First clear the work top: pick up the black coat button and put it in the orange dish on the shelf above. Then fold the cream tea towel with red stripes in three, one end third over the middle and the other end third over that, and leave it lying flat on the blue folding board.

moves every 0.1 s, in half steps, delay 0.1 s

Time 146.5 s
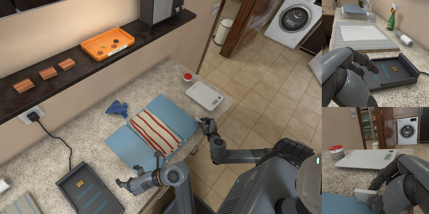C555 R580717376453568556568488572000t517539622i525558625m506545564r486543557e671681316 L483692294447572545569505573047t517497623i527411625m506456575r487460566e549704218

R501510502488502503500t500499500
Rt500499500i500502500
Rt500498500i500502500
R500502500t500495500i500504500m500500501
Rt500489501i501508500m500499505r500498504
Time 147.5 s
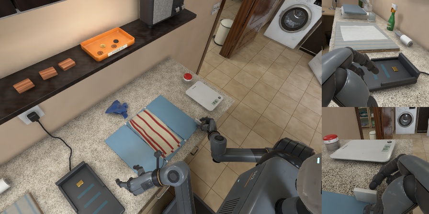C555 R580720376452572551569494572015t517524624i525569625m506544573r487540565e671681315 L483692294447572545569505573047t517497623i527411625m506456575r487460566e549704218

R500492500t500496500i500503500m500500501
R500480500m500500501
R500462504t500496500i500504500
R498446511t500492500i501508500
R493436526t500487500i501513500e495496525
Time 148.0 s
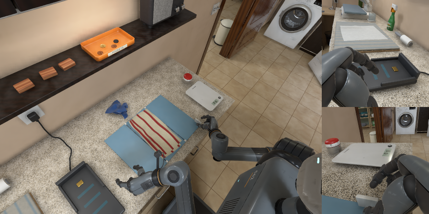C555 R580714377452572551569494572021t517520624i526572625m506544575r487540566e672680315 L483692294447572545569505573047t517497623i527411625m506456575r487460566e549704218

R486430545t500485500i501515500e486500538
R484430556t500489500e478504540
R485434555e476504540
R489444545500500500500e479502535
R492458531
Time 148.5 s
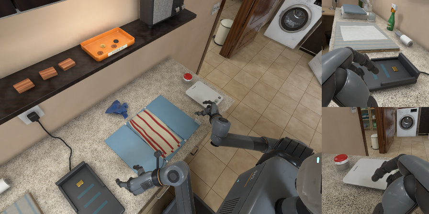C555 R577696389452572550569495573046t517504624i527589625m506544575r487540566e668681324 L483692294447572545569505573047t517497623i527411625m506456575r487460566e549704218

R496478517
R500490507
hold
hold
hold
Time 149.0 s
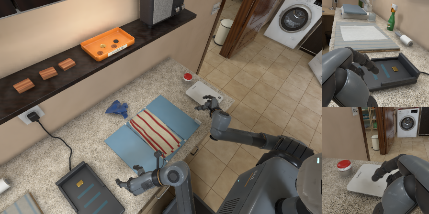C555 R576692393452572550568495573046t517503624i527589625m506544575r487540566e665681327 L483692294447572545569505573047t517497623i527411625m506456575r487460566e549704218

hold
hold
hold
hold
hold
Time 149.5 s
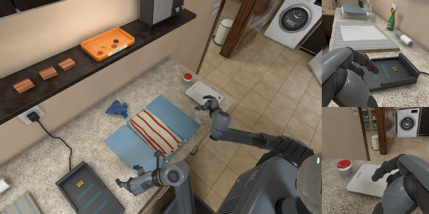C555 R576692393452572550569495573046t517503624i527589625m506544575r487540566e665681327 L483692294447572545569505573047t517497623i527411625m506456575r487460566e549704218

done
